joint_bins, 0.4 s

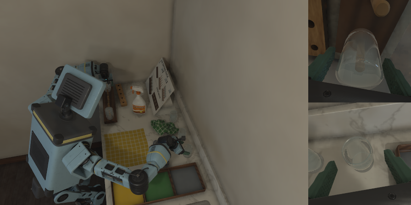R joints 135 72 -115 100 -123 56 61, 609 -504 105, 66 -25 -71, -35 -94 0, 80. L joints 126 50 -100 85 -95 90 -85, 582 383 87, 9 19 -98, -88 48 1, 80. Torso joints 424. Base. Camera -114 -1002 1396, 47 52 -71, 75 -66 1

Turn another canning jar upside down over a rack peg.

115 119 127 113 124 114 132 177 128 128 128 128 128 128 128 186 128 128 128 128
